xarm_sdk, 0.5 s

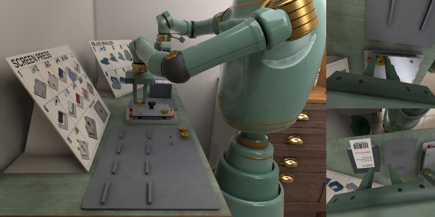R 361 -299 162, 0 0 -100, -13 99 0, 40. L 461 -74 54, 0 0 -100, -100 9 0, 26. Base. Camera 429 876 334, -6 -95 -31, -100 5 5
right.set_servo_cartesian([360.6, -298.9, 161.9, -179.9, -0.2, -172.3])
right.set_gripper_position(310)
left.set_servo_cartesian([461.2, -74.4, 53.8, 179.8, 0.1, -95.3])
left.set_gripper_position(201)
base.move(0.0, 0.0, 0.0)

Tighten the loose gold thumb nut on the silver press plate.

left.set_servo_cartesian([460.8, -74.4, 54.0, 179.7, 0.1, -93.8])
left.set_gripper_position(278)
base.move(0.1, 0.0, 0.0)
